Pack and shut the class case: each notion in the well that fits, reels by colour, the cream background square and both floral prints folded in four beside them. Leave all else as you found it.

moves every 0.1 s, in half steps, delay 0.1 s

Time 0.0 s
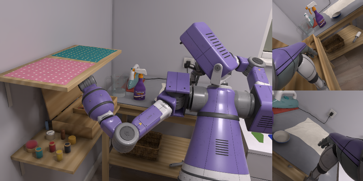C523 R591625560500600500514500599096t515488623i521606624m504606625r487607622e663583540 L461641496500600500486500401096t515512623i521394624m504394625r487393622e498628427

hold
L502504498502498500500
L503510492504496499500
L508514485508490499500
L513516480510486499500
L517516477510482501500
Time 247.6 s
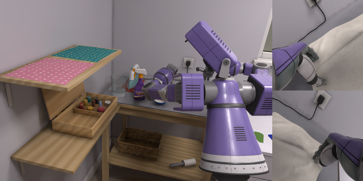C523 R631652633500600501523499597000t513542624i521546624m506550626r488546622e695599576 L574666644500600500491500400064t515492625i521414626m504413626r487413622e530635558

L500506500
L500504500
L500504500
L500504500
L500506500
hold
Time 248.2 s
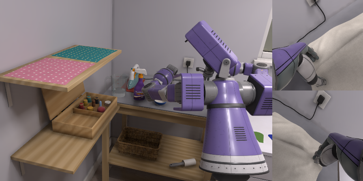C523 R631651633500600501523499597000t513542624i521546624m506550626r488546622e695599576 L574667644500600501492501400064t515492625i521414626m504413625r487413622e530636558

Lm501500500
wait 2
Lt500499500m500501500r500501500
L500504500498500500500t500495500i500504500m500505500r500505500
hold
Li500504500m500505500r500505500
L500504498498500500500t500496500i500505500m500505500r500505500
Lt500496500i500505500m500505500r500505500
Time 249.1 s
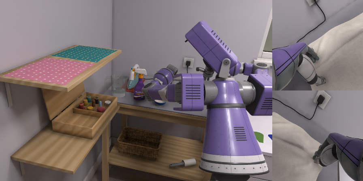C523 R631652633500600501523499597000t513542624i521546624m506550626r488546622e695599576 L574667644500600500492500400056t515489625i521417626m504419625r487419622e531635558

Lt500496500i500505500m500505500r500505500
Lt500496500i500505500m500504500r500505500
L500506500t500496500i500505500m500504500r500506500
Lt500496500i500505500m500504500r500506500
Lt500496500i500505500m500504500r500506500
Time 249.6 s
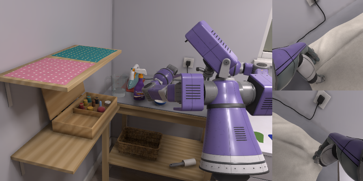C523 R631651632500600501523499597000t513542624i521546624m506550626r488546622e695599576 L574667644500600500492500400044t515483625i521423625m504426625r487427622e531635558

Lt500495500i500505500m500504500r500506500
L500504498t500495500i500505500m500504500r500506500
Lt500495500i500505500m500504500r500506500
Lt500495500i500505500m500504500r500506500
Lt500495500i500505500m500504501r500506500
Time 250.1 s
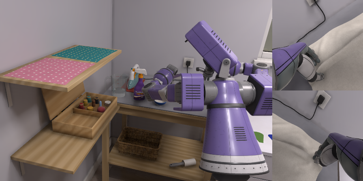C523 R631652633500600501523499597000t513542624i521546624m506550626r488546622e695599576 L574667644500600500492500400031t515477625i521429625m504432625r487436622e531635558

L500506500t500494500i500505500m500504501r500506500
Lt500494500i500505500m500505500r500506500
L500504500t500494500i500505500m499505500r500506500
Lt500494500i500506500m499505500r500506500
Lt500493500i500506500m500505500r500506499
